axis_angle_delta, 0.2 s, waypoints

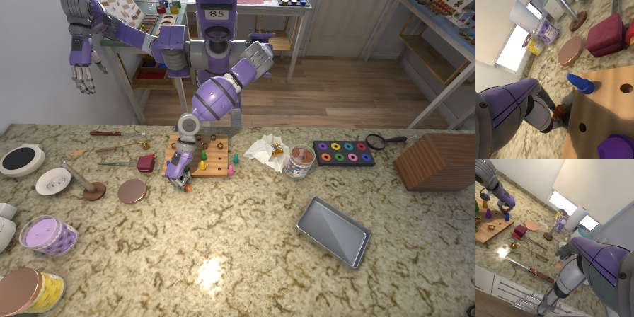R 297 -437 207, 0 0 -100, 99 -12 0, 96, tips 15 -12 123, 21 106 124, 4 106 125, -13 107 122. L 634 -125 18, 23 25 -94, -73 68 0, 3, tips 15 -35 124, 16 -60 125, 7 -45 63, -10 -43 56. Base. Camera 1003 16 694, -57 6 -82, 5 100 4

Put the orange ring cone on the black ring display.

right position: 0.0 0.0 0.0; thumb: 0.0 0.0 0.0
left position: -0.2 0.0 -0.3; rotation: 0.00 0.00 1.00 2.0; gripper: 0.0; thumb: 0.1 -0.5 -0.1; index: 0.1 0.5 -0.1; middle: 0.0 0.0 0.1; ring: 0.0 0.0 0.1
base: 0.0 0.0 0.0
